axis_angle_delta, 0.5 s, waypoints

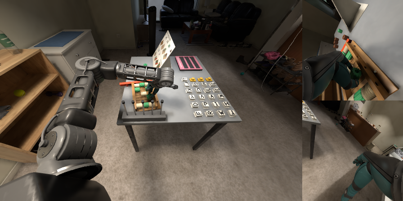R 433 -365 162, 0 0 -100, 100 0 0, 96, tips 15 -12 123, 21 106 124, 4 106 125, -13 107 122. L 403 499 61, -46 0 -89, -28 -95 14, 18, tips 16 -24 124, 15 -68 125, 6 -45 62, -10 -43 56. Base. Head 63 49. Camera 195 70 553, 30 59 -75, 89 -45 0

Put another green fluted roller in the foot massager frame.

left position: -0.1 0.1 -1.3; gripper: 0.3; thumb: 0.1 -1.4 -0.3; index: 0.2 1.4 -0.4; middle: 0.0 0.0 0.0; ring: 0.0 0.0 0.0
base: 0.0 0.0 0.0
head: -0.1 0.0
